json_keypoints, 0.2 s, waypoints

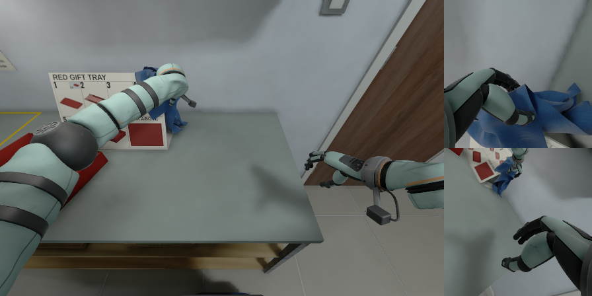R 424 -242 951, 23 12 -97, 84 48 26, 39, tips 13 14 105, 18 65 105, 4 66 105. L 778 193 962, 26 45 -85, -96 14 -23, 45, tips 13 -10 104, 17 -68 105, 3 -69 105. Base. Head 0 36. Camera 178 -1 1315, 68 0 -73, 0 -100 0
{"right": {"points": [396.9, -256.9, 1066.9, 399.4, -256.2, 943.4, 448.9, -227.9, 958.6], "thumb": [12.7, 13.6, 104.6], "index": [18.0, 65.0, 105.2], "middle": [3.6, 65.6, 105.1]}, "left": {"points": [746.4, 138.9, 1064.2, 746.8, 197.0, 954.3, 809.6, 188.0, 969.0], "thumb": [12.8, -10.5, 104.3], "index": [17.3, -67.9, 105.3], "middle": [3.3, -68.5, 105.2]}, "base": [0.0, 0.0, 0.000], "head": [0.001, 0.629]}

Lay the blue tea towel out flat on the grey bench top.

{"right": {"points": [397.0, -256.7, 1066.9, 399.3, -256.2, 943.4, 449.0, -227.8, 958.7], "thumb": [12.8, 13.5, 104.6], "middle": [3.6, 65.8, 105.0]}, "left": {"points": [748.2, 138.9, 1064.5, 748.5, 197.1, 954.6, 811.4, 188.0, 969.3], "thumb": [12.9, -10.6, 104.3], "index": [17.3, -68.0, 105.3], "middle": [3.4, -68.3, 105.2]}, "base": [0.0, -0.2, 0.000], "head": [0.003, 0.631]}
